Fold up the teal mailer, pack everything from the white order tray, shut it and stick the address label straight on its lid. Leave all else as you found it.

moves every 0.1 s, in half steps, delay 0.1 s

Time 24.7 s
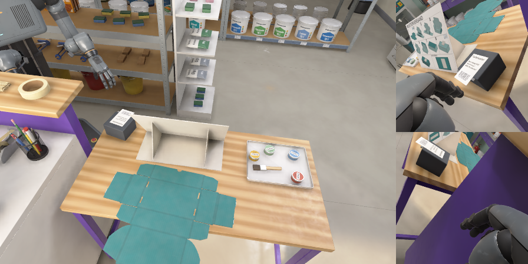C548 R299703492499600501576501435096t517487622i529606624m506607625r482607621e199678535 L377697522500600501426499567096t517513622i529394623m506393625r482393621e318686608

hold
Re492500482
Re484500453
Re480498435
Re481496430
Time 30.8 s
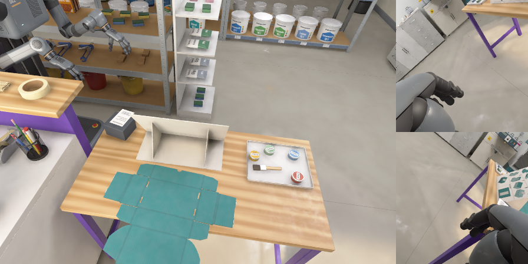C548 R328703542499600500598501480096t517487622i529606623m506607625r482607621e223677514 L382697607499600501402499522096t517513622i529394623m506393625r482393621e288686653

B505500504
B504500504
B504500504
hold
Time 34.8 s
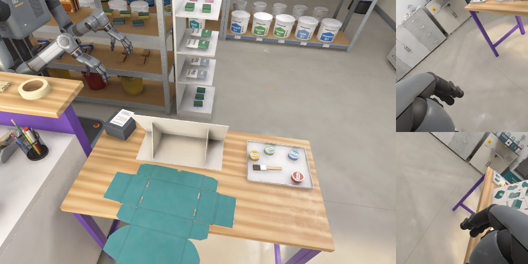C548 R369693533499600500598501482096t517487622i529606623m506607625r482607621e268684513 L384697608499600501402499521096t517513622i529394623m506393625r482393621e290686653

B515500513
R503500499 B530501526
R511504502 L509506501 B544502538
L512508503 B552502544
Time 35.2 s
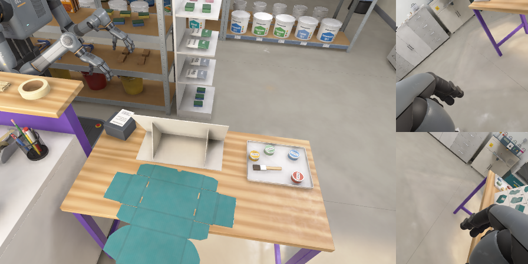C548 R376692536500600500599500485096t517487622i529606623m506607625r482607621e278684512 L389696612500600501401500517096t517513622i529394623m506393625r482393621e295686653

B555502545
B551502543
B542502536
B530501524
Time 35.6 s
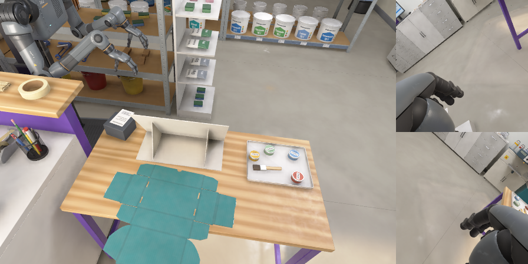C548 R408693550499600500600501499096t517487622i529606623m506607625r482607621e311684513 L410698627499600501400499503096t517513622i529394623m506393625r482393621e308686655

B515500509
R493496496 L495496497 B506500500
B509500498
B517500499
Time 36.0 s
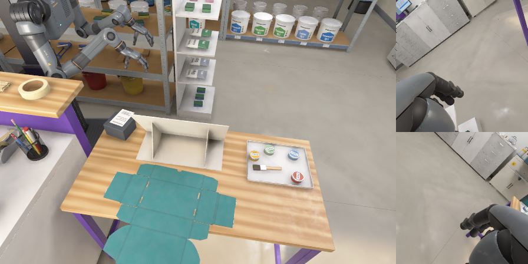C548 R418693556499600500600501503096t517487622i529606623m506607625r482607621e323684514 L416698633499600501400499499096t517513622i529394623m506393625r482393621e314686656

B526500500
B534500500
B541500499
L501500498 B548500499
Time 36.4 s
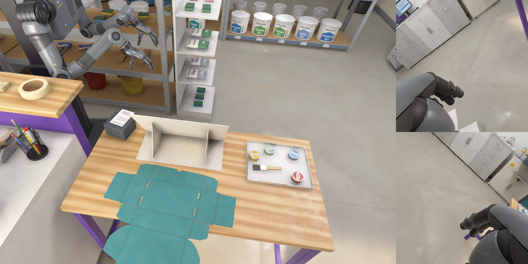C548 R428693556499600500600501503096t517487622i529606623m506607625r482607621e334684514 L426697633499600501400499499096t517513622i529394623m506393625r482393621e325686656

B553500499
B558500499
B562500499
B566500499
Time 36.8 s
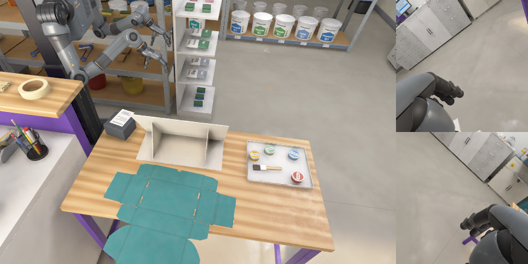C548 R450692555499600500600501503096t517487622i529606623m506607625r482607621e357684514 L449697632499600501400499499096t517513622i529394623m506393625r482393621e348686656

B568500499
B570500499
B570500499
B569500498
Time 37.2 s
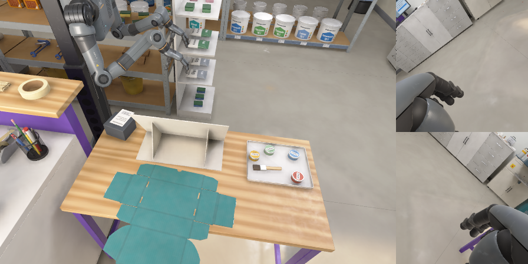C548 R481693555499600500600501503096t517487622i529606623m506607625r482607621e386684514 L480697632499600501400499500096t517513622i529394623m506393625r482393621e378686656

B567500498
B565500499
B562500499
B557500499
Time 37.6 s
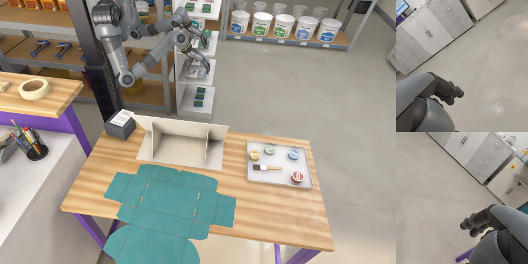C548 R511693555499600500600501502096t517487622i529606623m506607625r482607621e416684514 L510697632499600501400499500096t517513622i529394623m506393625r482393621e408686656

B551500499
B545500499
R496498500 B539500499
B531500500
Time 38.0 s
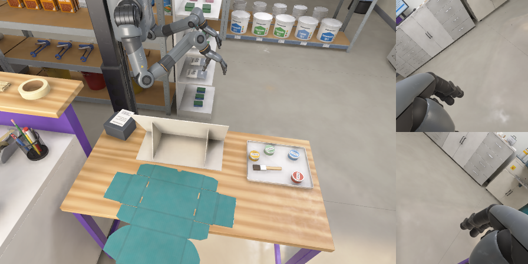C548 R534693555499600500600501502096t517487622i529606623m506607625r482607621e439684514 L533697632499600501400499500096t517513622i529394623m506393625r482393621e432686656

B523500500
B516500500
B508500500
hold
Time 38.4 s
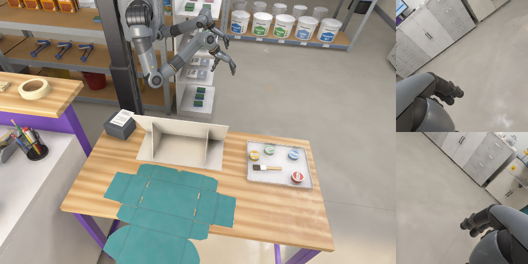C548 R545693554499600500600501502096t517487622i529606623m506607625r482607621e450684514 L545697632499600501400499500096t517513622i529394623m506393625r482393621e443686656

hold
L497496501
R500492500e500492500 L500492500e500492500
R503480499e500480500 L503482499e500480500
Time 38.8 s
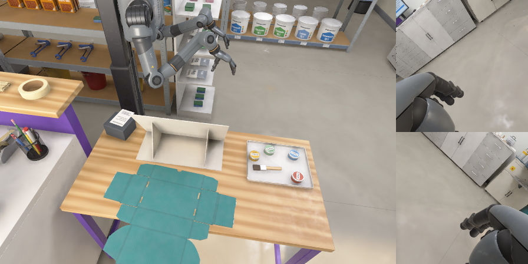C548 R545693554499600500600501502096t517487622i529606623m506607625r482607621e450684514 L544697632499600501400499500096t517513622i529394623m506393625r482393621e443686656

R502468501e500466500 L500468500e500466500
R499458502e502460501 L498458499e500460500
R497448501e504458500 L498448499e504458500
R498450499e504458500 L500450500e505460499
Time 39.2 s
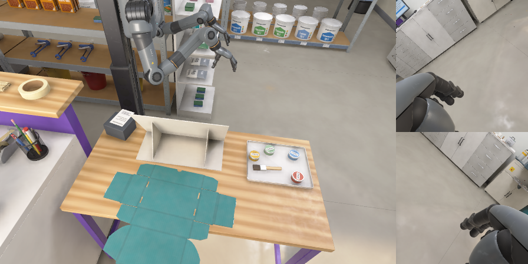C548 R545686555499600500600501502096t517487622i529606623m506607625r482607621e451677514 L545690632499600501400499500096t517513622i529394623m506393625r482393621e444679656

R501458498e502460501 L502458501e503460499
R501460498e500460500 L500462500e500460500
R500460500e500460500 L500460500e500460500
R499460502e500460500 L499458502e500460500
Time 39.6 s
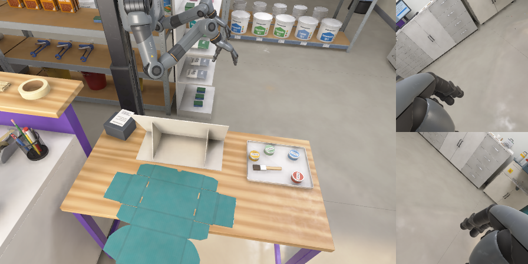C548 R545676554499600500600501502096t517487622i529606623m506607625r482607621e451668515 L545680632499600501400499500096t517513622i529394623m506393625r482393621e444670656

R498462499e498460499 L500460500e500460500
R498462499e498460499 L501462498e500460500
R500462500e500460500 L501462498e500460500
R500460500e502460501 L500460500e500460500
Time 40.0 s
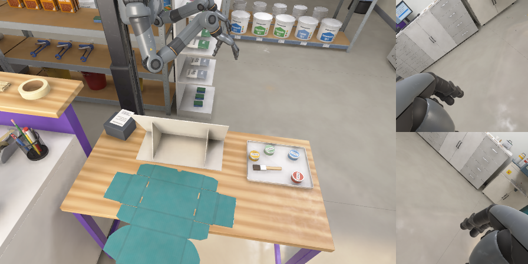C548 R545667554499600500600501502096t517487622i529606623m506607625r482607621e451660514 L545671632499600501400499500096t517513622i529394623m506393625r482393621e444661656

R500458500e502460501 L500460500e500460500
R500460500e500460500 L497460501e500460500
R500462500e500460500 L497460501e498460499
R500464500e499460502 L499464502e497460501
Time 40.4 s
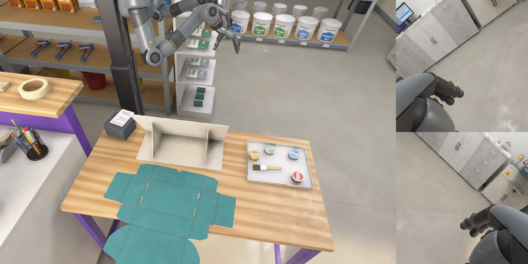C548 R545658554499600500600501502096t517487622i529606623m506607625r482607621e451651514 L545662631499600501400499500096t517513622i529394623m506393625r482393621e444653656

R500470500e496460500 L500470500e495460501
R500482500e494470499 L500482500e495470501
hold
hold
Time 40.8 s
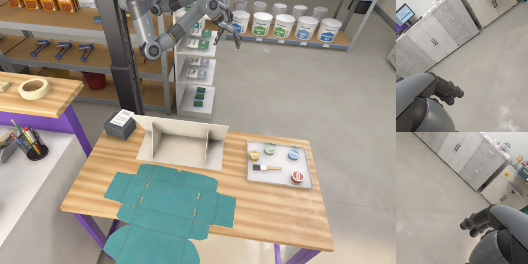C548 R545652554499600500600501502096t517487622i529606623m506607625r482607621e450643514 L545656632499600501400499500096t517513622i529394623m506393625r482393621e443644656

hold
hold
hold
R499498502 B502500499
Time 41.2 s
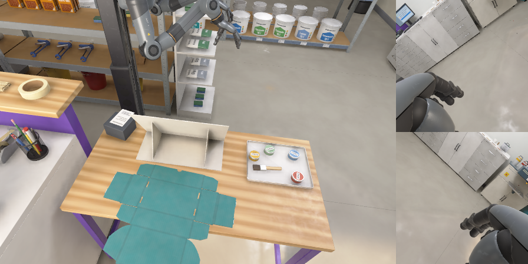C548 R545652554499600500600501502096t517487622i529606623m506607625r482607621e450643514 L545656632499600501400499500096t517513622i529394623m506393625r482393621e443644656

B510500500
B522500500
B535500500
B546500500
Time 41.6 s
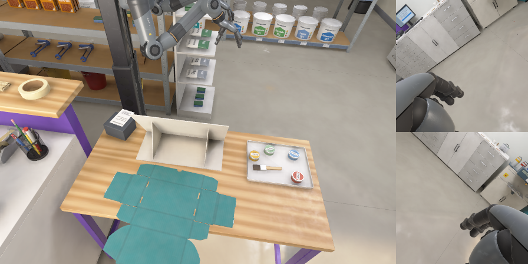C548 R548651555500600500600500502096t517487622i529606623m506607625r482607621e455643514 L547655632500600501400500500096t517513622i529394623m506393625r482393621e448644656

R514506499 B554500500
B559500500
B560500500
B558500500
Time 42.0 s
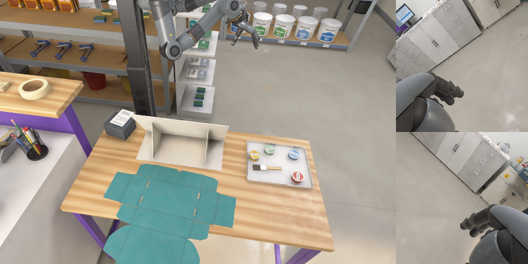C548 R573652555499600500600501502096t517487622i529606623m506607625r482607621e478643514 L572656632499600501400499500096t517513622i529394623m506393625r482393621e471644656

B552500500
B544500501
B534500501
B521500500
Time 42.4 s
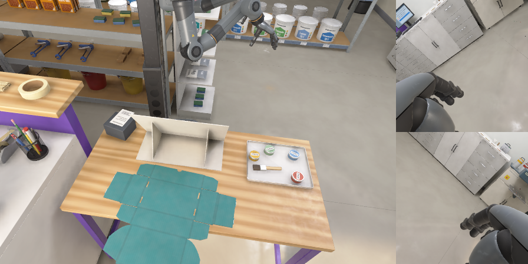C548 R597652555499600500600501502096t517487622i529606623m506607625r482607621e501643514 L596656632499600501400499500096t517513622i529394623m506393625r482393621e494644656

B508500499
B502500496
B502500491
B505500484
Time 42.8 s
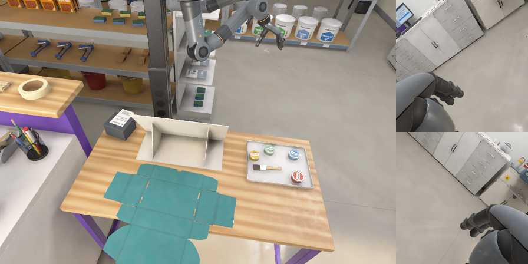C548 R602652554499600500600501502096t517487622i529606623m506607625r482607621e506643514 L601656631499600501400499501096t517513622i529394623m506393625r482393621e500644656

B507500477
R509504496 L511504497 B509500470
B511500465
B512499459
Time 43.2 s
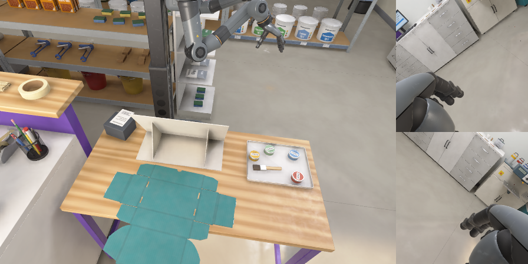C548 R602652546499600500600501495096t517487622i529606623m506607625r482607621e504643512 L607656623499600501400499507096t517513622i529394623m506393625r482393621e507644655

B514499454
B516499449
B517499446
L504502498 B519499440
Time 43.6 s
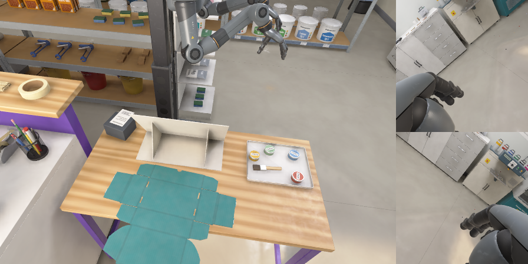C548 R600651529499600500598501481096t517487622i529606623m506607625r482607621e500643509 L616656604499600501402499521096t517513622i529394623m506393625r482393621e522644649

R501502498 B520499436
L499500497 B521499432
B522498428
B524498424
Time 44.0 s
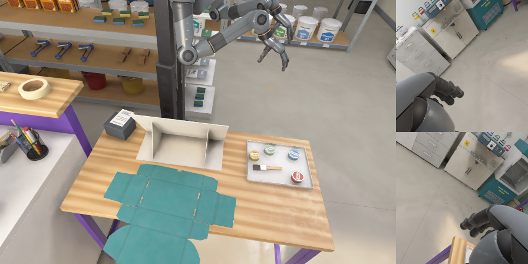C548 R596652505499600500593501463096t517487622i529606623m506607625r482607621e493643505 L626656576499600501408499539096t517513622i529394623m506393625r482393621e542644638

R499500497 B525498423
B525498422
L501500498 B525498419
B526498418
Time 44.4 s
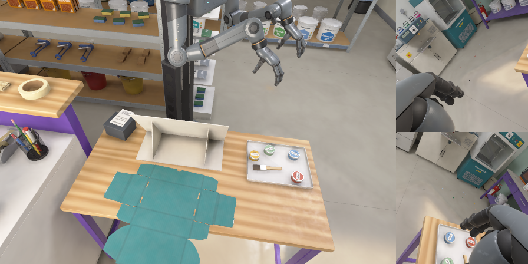C548 R583652477499600501581501442096t517487622i529606623m506607625r482607621e483643502 L629656539500600501420499560096t517513622i529394623m506393625r482393621e563644620

B526498417
B526498417
B526498417
B526498418
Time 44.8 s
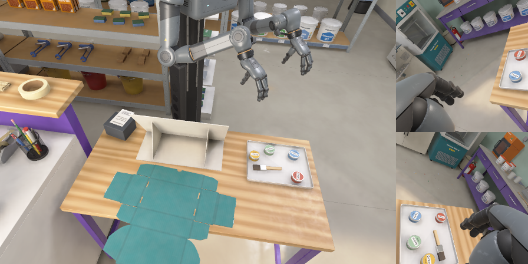C548 R563651452499600501564501423096t517487622i529606623m506607625r482607621e472643502 L623656500500600501438499578096t517513622i529394623m506393625r482393621e580644595

B526497418
B525498420
B524498424
B523498427
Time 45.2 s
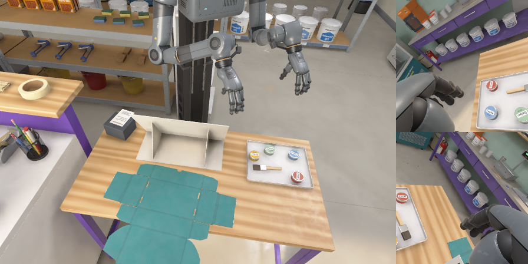C548 R537652433500600501542501409096t517487622i529606623m506607625r482607621e462643504 L608656464500600501460499592096t517513622i529394623m506393625r482393621e589644567

B523498427
B522498431
B520498436
B519498440
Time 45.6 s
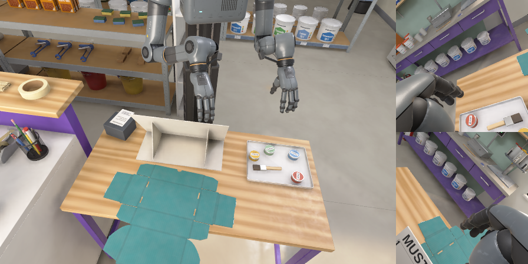C548 R511651422500600501521501402096t517487622i529606623m506607625r482607621e454643508 L587656437501600501481499598096t517513622i529394623m506393625r482393621e592644541

B518498444
B516498449
R502498501 B514498455
B513498460
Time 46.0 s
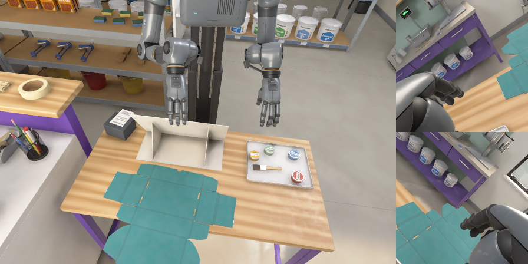C548 R489652418500600501503501400096t517487622i529606623m506607625r482607621e448643512 L566656419501600501499499600096t517513622i529394623m506393625r482393621e590644521

L503500502 B511499465
R502500501 B509499471
B507499476
B505499482
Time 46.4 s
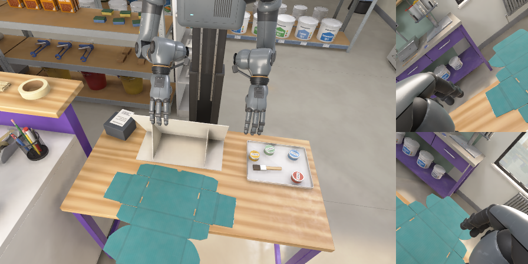C548 R476652417500600501492501400096t517487622i529606623m506607625r482607621e445643515 L553656410501600501510499600096t517513622i529394623m506393625r482393621e587644508

R502500501 B503499488
B501499494
R502498501 L503498502
hold
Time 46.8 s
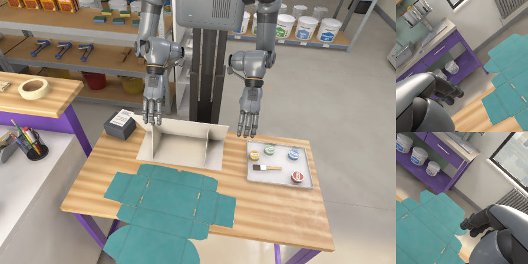C548 R471652417500600501489501401096t517487622i529606623m506607625r482607621e444643516 L548656407501600501513499599096t517513622i529394623m506393625r482393621e586644504

hold
hold
hold
R467498508 L464502506507500500500t500496501i500504501m500504500r500505500e499498478 B500500500
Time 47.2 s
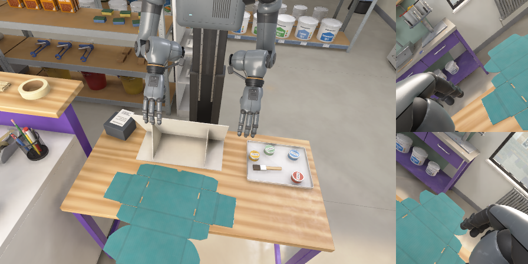C548 R472651417500600501489501401096t517487622i529606623m506607625r482607621e444643516 L548656407501600501513499599096t517513622i529394623m506393625r482393621e586644505

R435498515 L426506515515500497500t500491502i499509501m500510500r501510500e491496455
R422500521 L411506517516500496500t500490501i499511501m500512500r501512500e489492445
R420500522 L408506518517500499500i499511500m500512500r501512500e481492445
R421500520 L412506520517502499500t500495500i500505500m500505500r500505500e479490446
